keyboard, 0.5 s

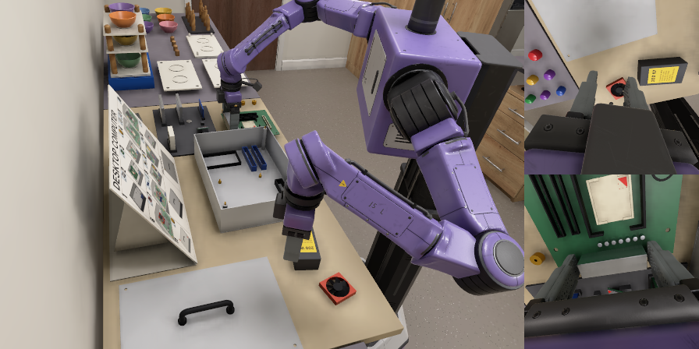R -55 699 1162, 0 100 0, 30 0 -95, 94. L 106 570 499, 0 100 0, 18 0 98, 40. Base. Camera 740, 5 62 78, 100 -8 0

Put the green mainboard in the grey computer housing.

R> x40
